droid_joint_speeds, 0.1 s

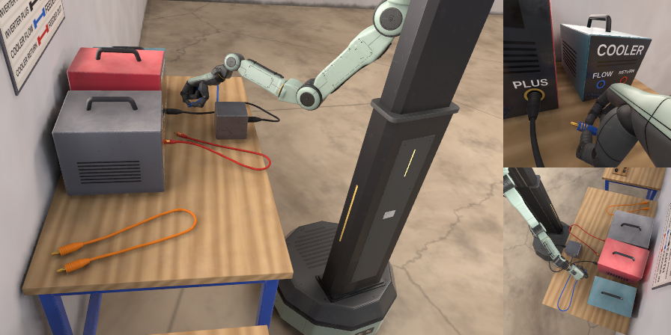R joints -40 26 76 22 -63 11, 532 527 832, -27 38 -89, 81 58 0, 3, tips 22 39 129, 25 69 131, 8 54 76, -14 52 68. Torso joints 625. Base. Camera -962 941 1725, 71 -34 -61, -37 -92 8

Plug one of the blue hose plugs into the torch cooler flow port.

[-0.10, -0.04, 0.07, -0.44, 0.15, 0.71, 1.00, 0.000, 0.000, 0.000, 0.000, 0.000, 0.000, 0.000, 0.000, 0.000, 0.000, 0.000, 0.000, 0.000, 0.000, 0.000, 0.00]
